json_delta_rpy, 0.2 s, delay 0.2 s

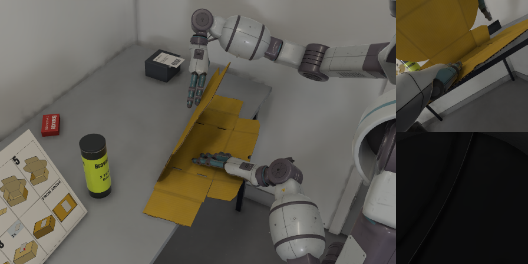R 751 -248 898, -1 4 -100, -32 95 4, 119, tips -2 -32 139, 32 178 119, 6 190 126. L 513 -7 744, 37 -1 -93, -93 -2 -37, 34, tips 66 -129 91, 38 -178 119, 6 -190 125. Base. Camera 172 929 1810, 33 -68 -65, -88 -47 4

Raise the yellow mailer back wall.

{"right": {"position": {"x": -9.8, "y": -3.1, "z": -3.1}, "rotation": {"roll": -0.1, "pitch": -0.1, "yaw": -1.4}}, "left": {"grip": 0.16, "thumb": {"thumb_x": -0.1, "thumb_y": 0.0, "thumb_z": 1.1}, "index": {"index_x": -0.7, "index_y": 1.2, "index_z": 0.6}}}
